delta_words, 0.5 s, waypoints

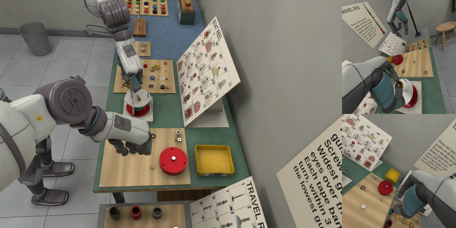R -61 539 295, 1 100 0, 100 -1 7, 11, tips 21 36 153, 23 80 155, 9 54 92. L -102 587 594, 0 100 0, -59 0 81, 12, tips 24 -35 133, 26 -79 135, 9 -55 79. Base. Camera 728, 6 78 62, 100 -8 0

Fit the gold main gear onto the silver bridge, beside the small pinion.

R right 0 close 1t500500500i500500500m500500500 L right 3 down 1 near 1 close 12t500494498i501506498m500500500 B500500500
